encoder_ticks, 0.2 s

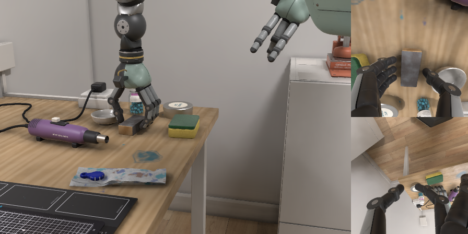R joints 108 39 -105 141 -70 -15 71, 418 -101 196, 33 18 -93, -50 87 -1, 23, tips 0 -21 145, 23 102 129, 0 19 147, -23 103 129. L joints 90 31 -115 82 -65 3 2, 578 214 29, 0 0 -100, 77 63 0, 56, tips 0 38 145, 23 -36 146, 0 -36 146, -23 -36 147. Torso joints 704. Camera -371 639 366, 82 -48 -31, -50 -86 -1
3276,2488,851,3655,1252,1873,2851,23,0,-21,145,23,102,129,0,19,147,-23,103,129,3076,2398,737,2985,1310,2084,2065,56,0,38,145,23,-36,146,0,-36,146,-23,-36,147,704

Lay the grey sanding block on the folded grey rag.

3276,2488,851,3655,1252,1872,2851,23,0,-21,145,23,102,129,0,19,147,-23,102,129,3072,2398,736,2982,1313,2082,2064,59,0,39,145,23,-37,147,0,-38,147,-23,-37,147,704
